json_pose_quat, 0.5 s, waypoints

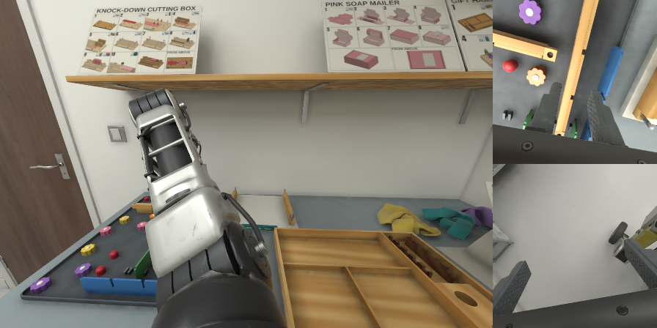R 272 -289 252, -32 -34 -88, -73 68 0, 110. L -49 735 123, 2 6 -100, 98 -19 0, 32. Base. Head 80 18. Camera 56 92 448, 17 94 -31, 98 -17 0
{"right": {"position": [0.272, -0.289, 0.252], "rotation": [0.222, 0.386, -0.890, 0.094], "gripper": 0.110}, "left": {"position": [-0.049, 0.735, 0.123], "rotation": [0.016, -0.771, -0.636, -0.024], "gripper": 0.032}, "base": [0.000, 0.000, 0.000], "head": [1.395, 0.312]}

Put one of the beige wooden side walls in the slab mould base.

{"left": {"position": [-0.048, 0.736, 0.044], "rotation": [0.017, -0.770, -0.637, -0.023]}, "head": [1.394, 0.312]}
